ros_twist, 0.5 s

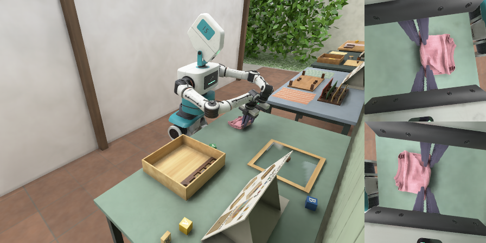R 438 -33 48, -20 19 -96, 94 -24 -24, 8. L 458 58 46, -25 -8 -96, -95 21 23, 7. Base. Camera 860 -1332 801, -52 70 -48, 81 59 -3

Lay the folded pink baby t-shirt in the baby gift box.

right_twist: {linear: {x: -0.041, y: 0.012, z: 0.098}, angular: {x: -0.03, y: -0.10, z: 0.00}}
right_gripper: {position: 0.005}
left_twist: {linear: {x: -0.042, y: 0.014, z: 0.099}, angular: {x: -0.02, y: -0.10, z: 0.00}}
left_gripper: {position: 0.005}
cmd_vel: {linear: {x: 0.000, y: 0.000}, angular: {z: 0.000}}
